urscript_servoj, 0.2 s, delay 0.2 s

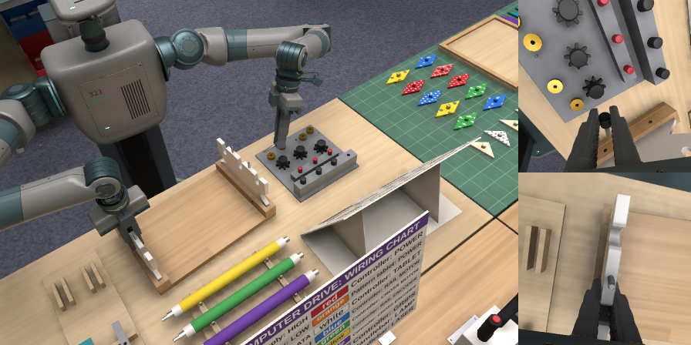R joints 100 34 -91 116 -80 91 -107, 521 -126 941, 0 0 -100, -16 99 0, 12. L joints 41 76 -18 134 101 -95 -48, 427 360 958, 18 -27 -94, 96 -17 23, 16. Torso joints 608. Base. Camera 1225 -96 1902, -59 28 -76, 49 87 -6
servoj([1.7520, 0.6004, -1.5801, 2.0271, -1.4017, 1.5903, -1.8758]) # right
rq_move(231) # right
servoj([0.7199, 1.3320, -0.3128, 2.3391, 1.7541, -1.6603, -0.8462]) # left
rq_move(223) # left
set_torso([0.608])
set_base([0.000, 0.000, 0.0000])

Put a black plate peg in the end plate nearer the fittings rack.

servoj([1.7558, 0.6025, -1.5755, 2.0295, -1.3969, 1.5889, -1.8749]) # right
rq_move(254) # right
servoj([0.5815, 1.3968, -0.2595, 2.3451, 1.9073, -1.4563, -0.6525]) # left
rq_move(255) # left
set_torso([0.605])
